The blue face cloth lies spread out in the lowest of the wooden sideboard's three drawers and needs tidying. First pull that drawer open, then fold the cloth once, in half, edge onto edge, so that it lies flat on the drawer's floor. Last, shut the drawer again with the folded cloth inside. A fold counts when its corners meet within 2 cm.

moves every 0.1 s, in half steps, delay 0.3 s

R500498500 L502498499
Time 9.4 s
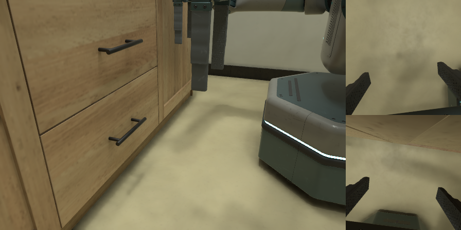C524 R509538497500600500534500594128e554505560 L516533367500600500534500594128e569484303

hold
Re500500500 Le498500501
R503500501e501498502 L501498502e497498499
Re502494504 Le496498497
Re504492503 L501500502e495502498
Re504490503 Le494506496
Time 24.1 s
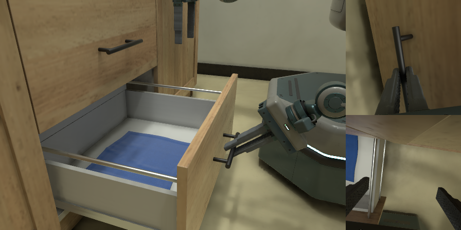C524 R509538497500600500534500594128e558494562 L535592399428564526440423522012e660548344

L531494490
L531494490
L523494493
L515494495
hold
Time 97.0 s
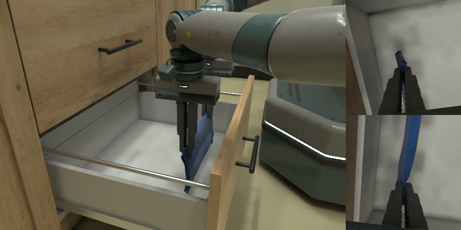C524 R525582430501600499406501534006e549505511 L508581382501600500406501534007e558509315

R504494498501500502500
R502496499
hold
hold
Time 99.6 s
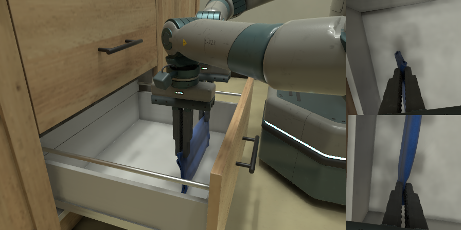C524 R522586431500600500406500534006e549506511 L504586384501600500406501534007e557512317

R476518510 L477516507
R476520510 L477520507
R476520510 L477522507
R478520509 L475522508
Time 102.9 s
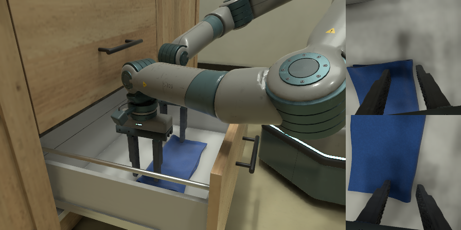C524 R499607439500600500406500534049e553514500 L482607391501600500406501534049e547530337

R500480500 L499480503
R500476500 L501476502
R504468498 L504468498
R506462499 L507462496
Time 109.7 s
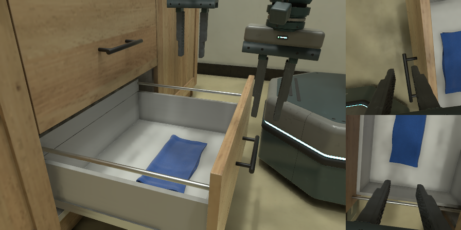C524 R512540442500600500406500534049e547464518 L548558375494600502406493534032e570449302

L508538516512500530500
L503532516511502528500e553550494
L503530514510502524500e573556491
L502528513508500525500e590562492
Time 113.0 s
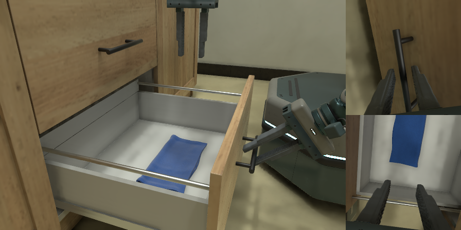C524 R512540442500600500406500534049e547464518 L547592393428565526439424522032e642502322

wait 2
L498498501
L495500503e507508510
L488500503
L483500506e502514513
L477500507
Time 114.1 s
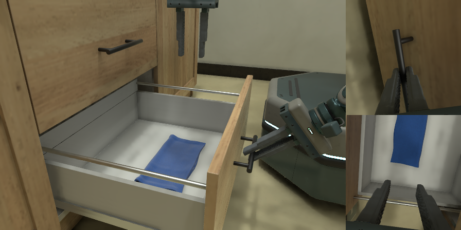C524 R512540442500600500406500534049e547464518 L545592394428565526439424522012e643504324

L443498521
L438498524e465538524
L434498524
L434498524
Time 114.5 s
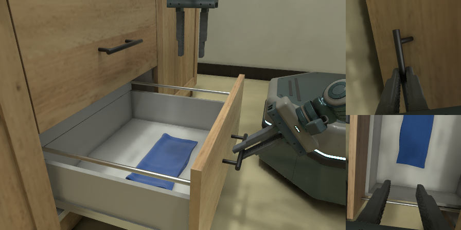C524 R512540442500600500406500534049e547463518 L539592396429565526439424522012e640507326

L433498522
L433498522
L434498524e437524513
L434498524
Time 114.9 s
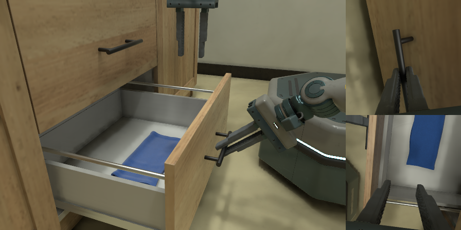C524 R512540441500600500406500534049e547464518 L528592400429565526439424522012e633513329

L432498524
L429498524e435522516
L427498524
L426496525
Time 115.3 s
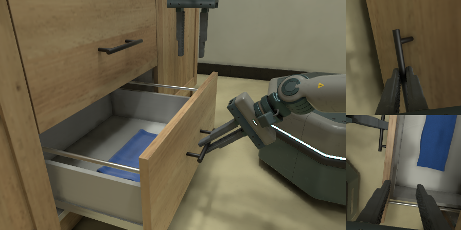C524 R512540441500600500406500534049e547463518 L517592404429565526439424522012e622517331

L427496524501500502500e434516524
L427498524
L427498524
L429498524e439514525
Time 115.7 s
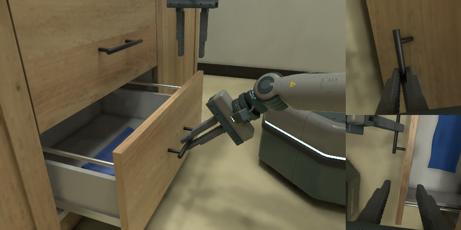C524 R512540441500600500406500534049e547464518 L505592408429565526439424522012e611520333

L433498522
L437500522
L441500520
L444500518e454506525
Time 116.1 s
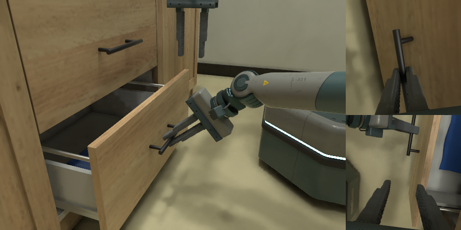C524 R512540441500600500406500534049e547463518 L494592412429565526439424522012e600522338

L449500518
L452500517
L456500515
L458500514
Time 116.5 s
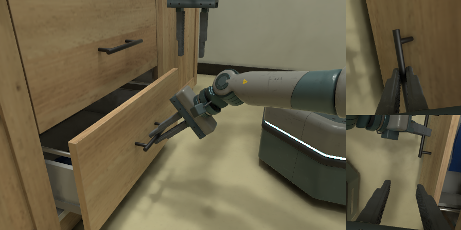C524 R512540441500600500406500534049e547463518 L484592416429565526439424522012e592524342

L460498513
L461498512e465502519
L462498514
L464498513
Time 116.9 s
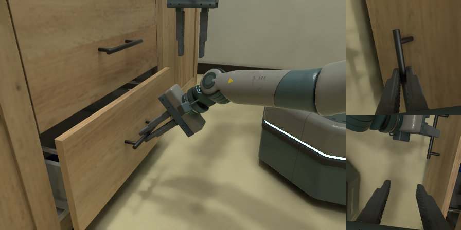C524 R512540441500600500406500534049e547463518 L477592418429565526439424522012e585524345

L468498511
L471498510
L475498508
L478498509
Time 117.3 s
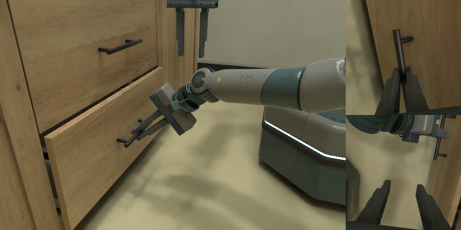C524 R512540441500600500406500534049e547463518 L471592420429565526439424522012e580525348

L481498507
L483498506
L483498506
L483498506
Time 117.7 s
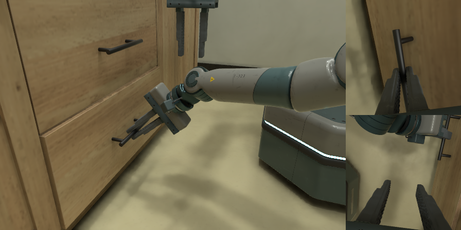C524 R512540441500600500406500534049e547463518 L468592422429565526439424522012e577525350

L485498505
L487500504
hold
hold
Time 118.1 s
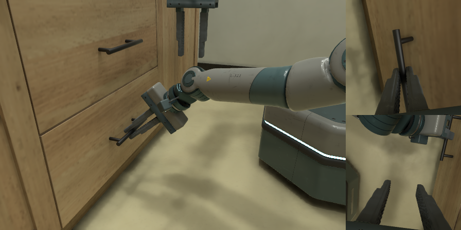C524 R512540441500600500406500534049e547463518 L466592422429565526439424522012e576525351

hold
L494500501
L496500502501500502520e496500502
L498500501
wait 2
R503498501 L502496499
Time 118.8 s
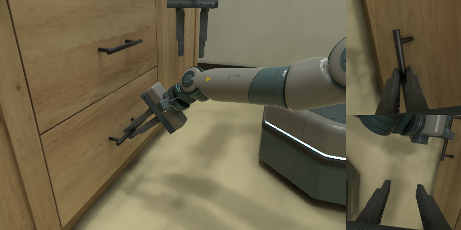C524 R512540442500600500406500534049e547463518 L466592422428565526439424522026e576525351

L505492497
L511488495
L519480493
L527474491
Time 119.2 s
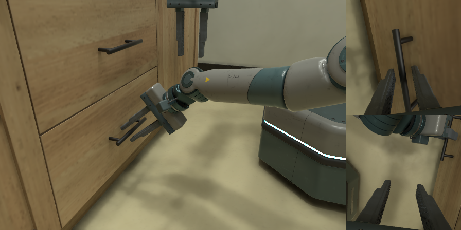C524 R512540442500600500406500534049e547463518 L466592423428564526439423522032e575525351

L534466488
L541462484e523486464
L543458483
L548456483498500501532
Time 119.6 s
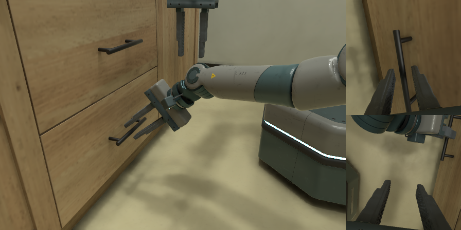C524 R512540442500600500406500534049e547464518 L469589421428564526439424522032e578524348

L549454483
L550454484500500500540e528480462
L548456485500500500532
L544458485500500500540
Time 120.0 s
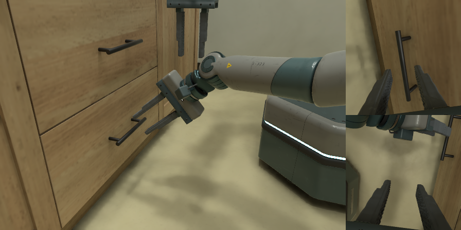C524 R512540442500600500406500534049e547464518 L478582418428564526439424522058e583521341

L540464487500500500532
L534468488e518482473
L527476491
L517484494
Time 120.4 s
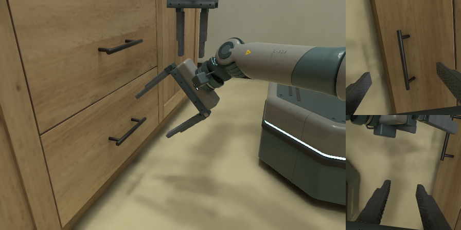C524 R512540442500600500406500534049e547464518 L486574415428565526439424522128e588518334

L510492497
hold
hold
hold
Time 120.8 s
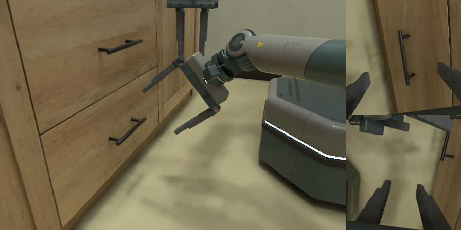C524 R512540442500600500406500534049e547464518 L491570413428565526439424522128e591515330

hold
hold
hold
hold
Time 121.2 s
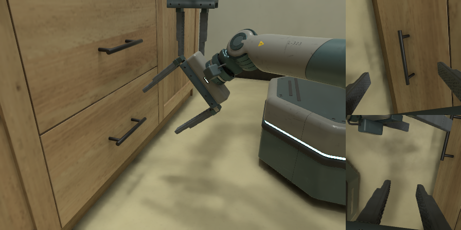C524 R512540442500600500406500534049e547464518 L491570413428565526439424522128e592515330

hold
hold
hold
hold
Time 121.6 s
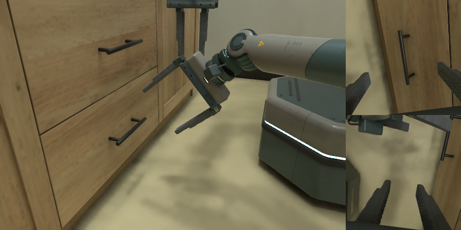C524 R512540442500600500406500534049e547464518 L491570413428565526439424522128e592515330

done
